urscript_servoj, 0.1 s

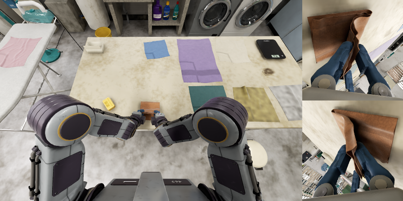R joints 125 -13 41 126 42 39 -52, 364 -29 886, 66 20 -72, -74 4 -67, 2. L joints 129 -8 29 130 19 43 -74, 370 56 886, 63 -28 -72, 74 -5 67, 2. Torso joints 464. Base. Head 0 69. Camera 216 0 1481, 36 0 -93, 0 -100 0
servoj([2.1889, -0.2340, 0.7200, 2.2070, 0.7259, 0.6874, -0.9072]) # right
rq_move(248) # right
servoj([2.2489, -0.1376, 0.5133, 2.2722, 0.3340, 0.7538, -1.2854]) # left
rq_move(248) # left
set_torso([0.464])
set_base([0.000, 0.000, 0.0000])
set_head([0.0016, 1.2000])

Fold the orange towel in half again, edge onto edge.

servoj([2.0796, -0.3343, 0.7118, 2.1868, 0.8875, 0.8064, -0.7437]) # right
rq_move(253) # right
servoj([2.1369, -0.1894, 0.4942, 2.2797, 0.4131, 0.9427, -1.2162]) # left
rq_move(255) # left
set_torso([0.462])
